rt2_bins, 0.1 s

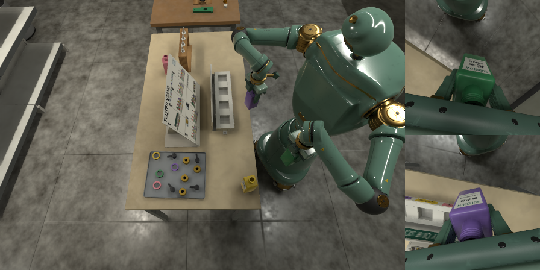R 379 -166 193, 0 0 -100, 0 100 0, 51. L 379 174 193, 0 0 -100, 0 100 0, 51. Base. Camera 852 340 1071, -16 -42 -89, -91 41 -3

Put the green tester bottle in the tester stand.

0 128 128 128 128 128 128 152 128 128 128 128 128 128 151 128 108 132
